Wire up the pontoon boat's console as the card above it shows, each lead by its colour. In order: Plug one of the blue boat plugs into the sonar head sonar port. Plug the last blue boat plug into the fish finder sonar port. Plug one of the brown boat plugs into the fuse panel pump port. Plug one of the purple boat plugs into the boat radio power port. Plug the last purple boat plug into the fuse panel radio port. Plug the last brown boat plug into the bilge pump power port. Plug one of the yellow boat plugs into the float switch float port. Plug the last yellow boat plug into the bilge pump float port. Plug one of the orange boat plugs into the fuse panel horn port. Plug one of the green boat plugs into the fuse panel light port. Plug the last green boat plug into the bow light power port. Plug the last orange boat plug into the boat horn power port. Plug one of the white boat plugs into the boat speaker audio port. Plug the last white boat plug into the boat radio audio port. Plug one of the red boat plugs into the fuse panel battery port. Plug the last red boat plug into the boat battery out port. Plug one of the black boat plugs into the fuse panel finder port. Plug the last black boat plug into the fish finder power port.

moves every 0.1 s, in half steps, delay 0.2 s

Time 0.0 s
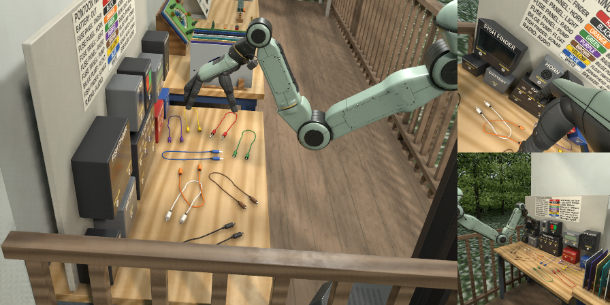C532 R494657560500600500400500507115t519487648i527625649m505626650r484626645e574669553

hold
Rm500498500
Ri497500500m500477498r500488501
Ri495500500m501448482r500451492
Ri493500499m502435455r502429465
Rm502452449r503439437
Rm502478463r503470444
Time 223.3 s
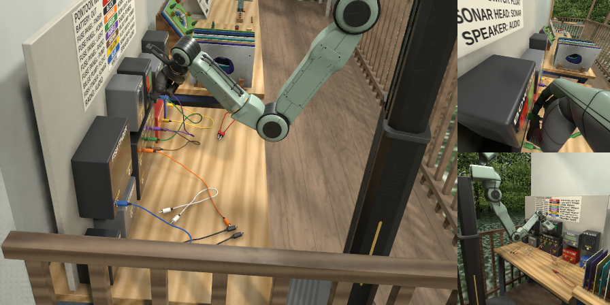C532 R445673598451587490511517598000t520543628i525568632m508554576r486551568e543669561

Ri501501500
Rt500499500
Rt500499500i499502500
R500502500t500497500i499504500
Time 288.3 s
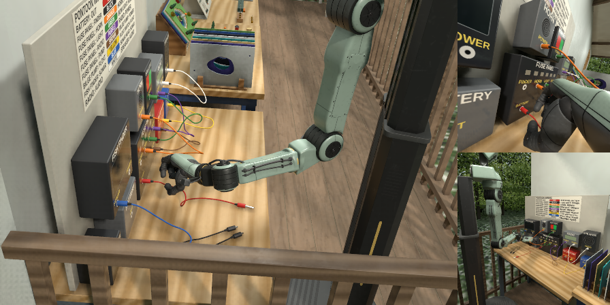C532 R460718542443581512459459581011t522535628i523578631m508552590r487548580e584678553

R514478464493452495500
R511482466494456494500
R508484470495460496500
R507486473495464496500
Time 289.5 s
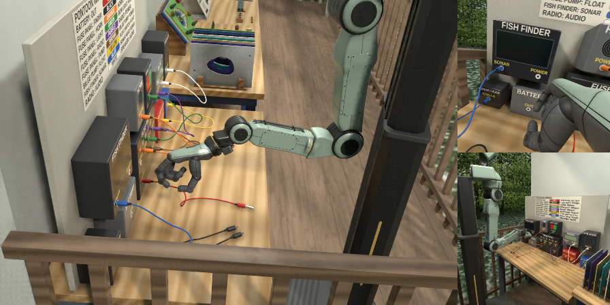C532 R470706517474587457403476510011t522535628i523578631m508552590r487548580e598678556

R542492481499440487500
R549500497501438486500
R549508513504438486500
R545514523505438488500
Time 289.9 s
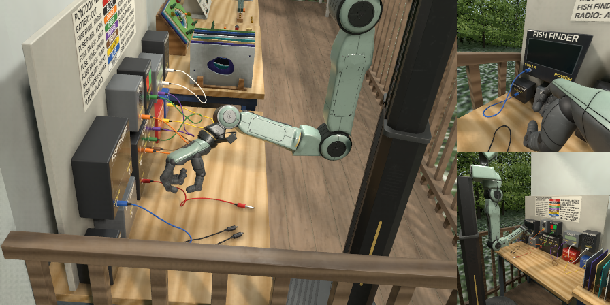C532 R478703510500588452406484470011t522535628i523578631m508552590r487548580e588678554

R542518529505438488500
R536520535507438489500
R534520540510440490500
R546528557508454491500
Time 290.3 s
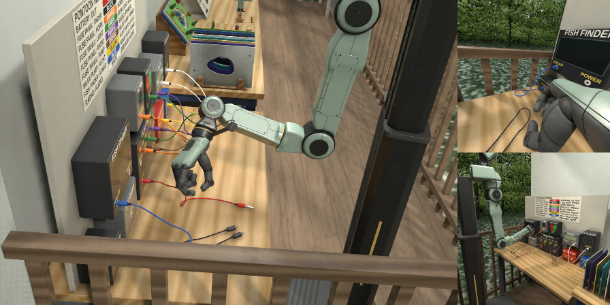C532 R490706514528588462429492430011t522535628i523578631m508552590r487548580e576678555

R561540575505472493500
R570550587503488498500
R570556587503498501500
R556556567
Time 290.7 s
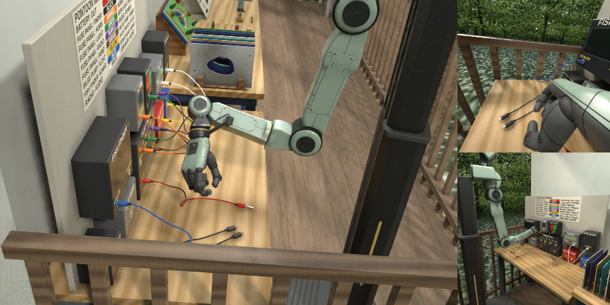C532 R499711525541588477455498411011t522535628i523578631m508552590r487548580e570677557

R539556544501498495500
R523542528503496494500
R511522515
R504506507
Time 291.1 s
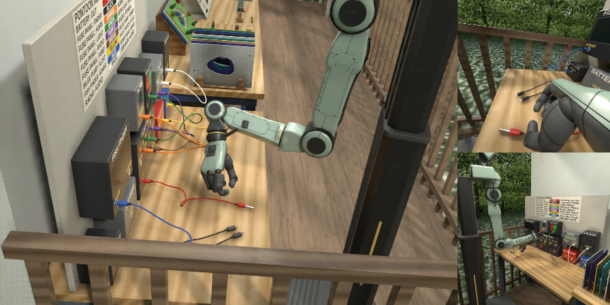C532 R513724542542588478457498410011t522535628i523578631m508552590r487548580e579678556

hold
hold
hold
hold
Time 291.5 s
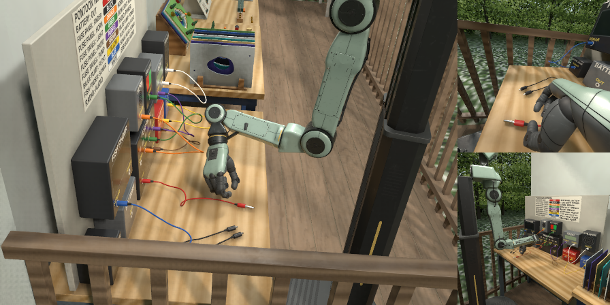C532 R515727544543588480458499409011t522535628i523578631m508552590r487548580e579678557

hold
hold
R512516493500496500500
R523530487500494500500
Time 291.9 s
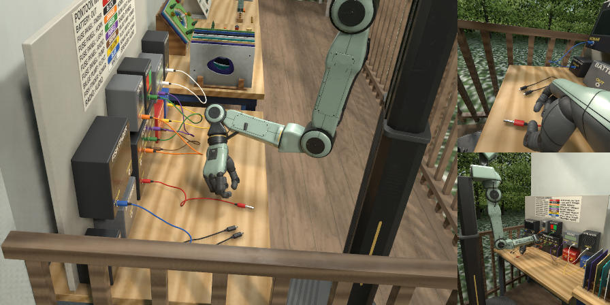C532 R514727544543588480459500409011t522535628i523578631m508552590r487548580e579678557

R528534484499494498500
R529534486499494498500
R520530491500496500500
R511526496
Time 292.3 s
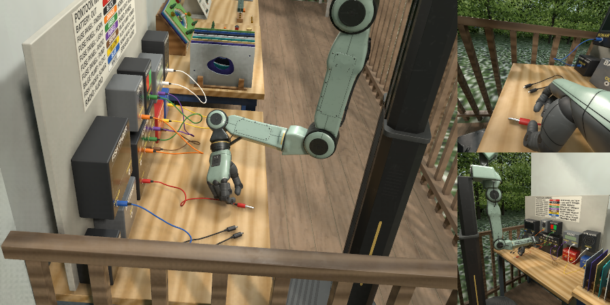C532 R519732542545587481462500408011t522535628i523578631m508552590r487548580e581678556

R504518500
R503510501t500501500i500498500
R501506502t500504500i500495500
R500504500
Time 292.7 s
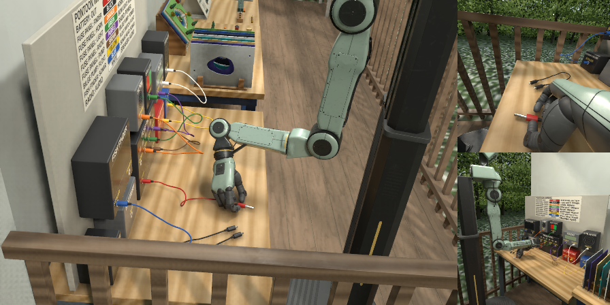C532 R522738541545587482464500407011t522535628i523578631m508552590r487548580e583678555

R500504500i501495500
R500504500t500502500i501495500
Ri501495500
Rt499502501i500495500
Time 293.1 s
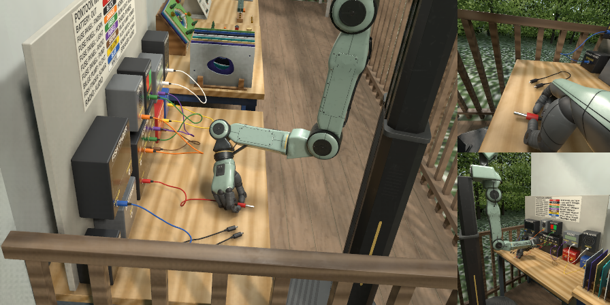C532 R522739541545587482464500407005t522538628i524573631m508552590r487548580e583678555

Rt500498501i500499500
Rt499501499i500497498m500500499r500500499
Rt500505498i501494497m500500496r500500497
Rt500507498i501493497r500500496
